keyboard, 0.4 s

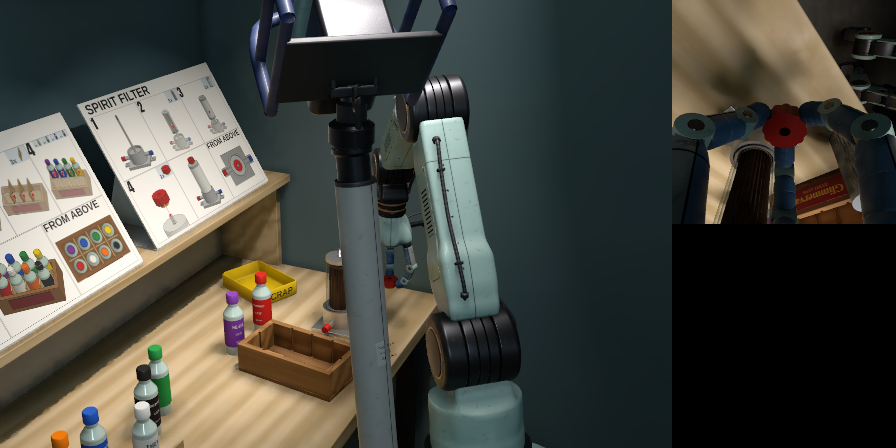R 109 767 1546, 0 100 -1, -6 -1 -100, 27, tips 0 -21 146, 19 11 146, -19 11 146. Base. Camera 871, 0 38 92, 100 1 0

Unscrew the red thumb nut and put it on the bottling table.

> d5 f69 e5 x15 thumb 0 -1 1 middle 0 -1 -1
